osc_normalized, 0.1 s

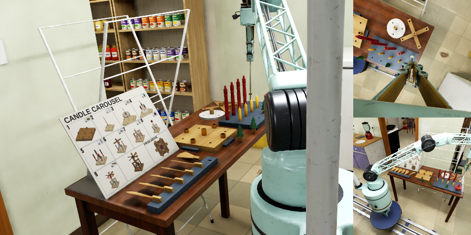R 316 -1009 269, 4 2 -100, 3 -100 -1, 4. Base. Camera -14 801 579, 37 -87 -31, -93 -36 -11

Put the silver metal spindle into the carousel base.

[-0.026, 0.070, 0.070, 0.000, 0.000, 0.000, 1.00, 0.000, 0.000, 0.000]
